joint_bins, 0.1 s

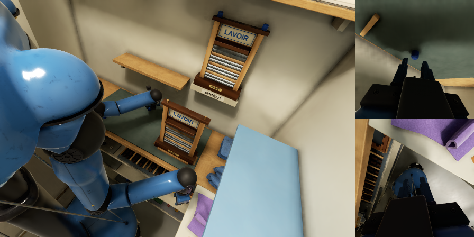R joints 35 -8 118 0 -110 0, 321 -386 901, 0 0 -100, -58 -82 0, 26. L joints -18 25 73 -32 -92 -104, 621 160 926, 26 48 -84, -87 49 0, 34. Torso joints 752. Base. Camera 39 -481 1696, 59 40 -70, 67 -73 15

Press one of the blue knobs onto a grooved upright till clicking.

128 128 128 128 128 128 71 128 129 127 128 128 128 92 128 128 128 128
